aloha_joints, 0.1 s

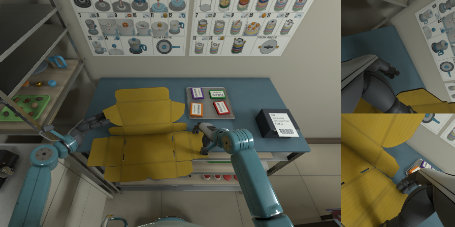R joints 4 4 -12 103 12 -63 5, 439 -117 18, -1 21 -98, 98 18 3, 80, tips 16 0 124, 21 95 125, 4 95 125. L joints -4 14 12 96 78 -43 49, 483 249 122, 48 -88 4, -75 -39 53, 87, tips 15 2 125, 21 -98 127, 4 -101 125. Torso joints 392. Base. Head 0 52. Camera 115 0 622, 62 0 -79, 0 -100 0
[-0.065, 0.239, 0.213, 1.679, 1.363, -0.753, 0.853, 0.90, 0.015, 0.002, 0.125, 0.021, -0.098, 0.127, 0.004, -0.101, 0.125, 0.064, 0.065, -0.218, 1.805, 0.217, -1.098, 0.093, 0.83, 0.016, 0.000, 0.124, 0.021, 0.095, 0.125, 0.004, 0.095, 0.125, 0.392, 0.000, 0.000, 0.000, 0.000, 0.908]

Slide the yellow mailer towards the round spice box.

[-0.097, 0.286, 0.216, 1.710, 1.402, -0.784, 0.722, 0.89, 0.015, 0.001, 0.125, 0.021, -0.098, 0.126, 0.004, -0.098, 0.125, 0.058, 0.064, -0.216, 1.770, 0.217, -1.067, 0.088, 0.68, 0.016, 0.008, 0.125, 0.021, 0.094, 0.125, 0.002, 0.095, 0.126, 0.391, 0.000, 0.000, 0.000, 0.002, 0.908]
